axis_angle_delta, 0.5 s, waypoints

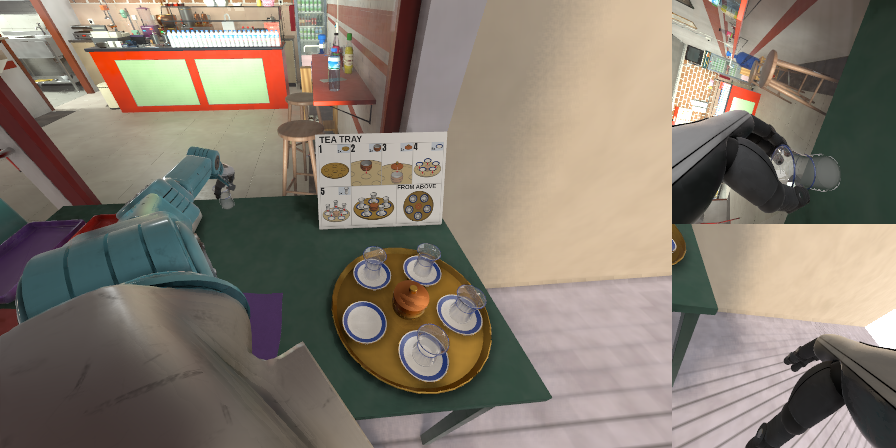R 383 -277 111, 0 0 -100, 100 0 0, 96, tips 15 -12 123, 21 106 124, 4 106 125. L 247 890 75, -24 34 -91, -74 -67 -5, 43, tips 15 -15 125, 21 -73 125, 4 -72 126. Base. Head 52 42. Camera 112 66 573, 46 59 -67, 79 -62 0

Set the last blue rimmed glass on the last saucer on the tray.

right position: 0.0 0.0 0.0
left position: -0.1 -0.6 2.4; rotation: -0.61 -0.79 -0.08 0.1; gripper: 2.8; thumb: 0.1 -1.0 -0.1; index: 0.0 0.6 -0.1; middle: 0.0 0.5 -0.1
base: 0.0 0.0 0.0
